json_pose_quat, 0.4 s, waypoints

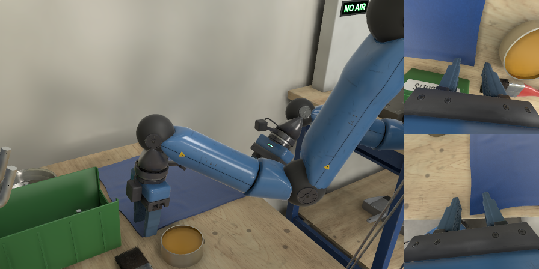R 322 308 936, -4 69 -72, 99 11 5, 42. L 315 603 935, 4 14 -99, -100 -3 -5, 42. Camera -307 837 1502, 76 -46 -47, -51 -86 1
{"right": {"position": [0.322, 0.308, 0.936], "rotation": [0.262, -0.613, -0.697, -0.264], "gripper": 0.042}, "left": {"position": [0.315, 0.603, 0.935], "rotation": [0.065, -0.718, 0.692, 0.033], "gripper": 0.042}}

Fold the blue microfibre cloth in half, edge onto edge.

{"right": {"position": [0.324, 0.307, 0.911], "rotation": [0.263, -0.612, -0.697, -0.266], "gripper": 0.029}, "left": {"position": [0.317, 0.603, 0.909], "rotation": [0.067, -0.717, 0.693, 0.034], "gripper": 0.029}}
